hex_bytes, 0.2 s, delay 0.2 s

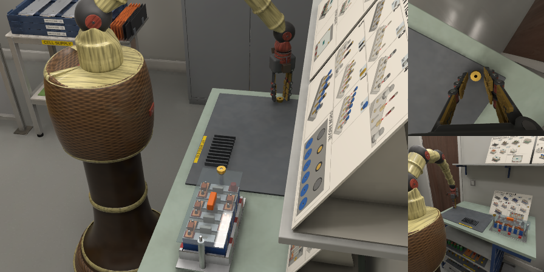R 261 1098 1743, -1 100 0, 95 1 30, 40. Base. Camera 1136, -3 59 80, 100 4 0

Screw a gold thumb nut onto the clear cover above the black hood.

8097F6803800800800B1B800800800
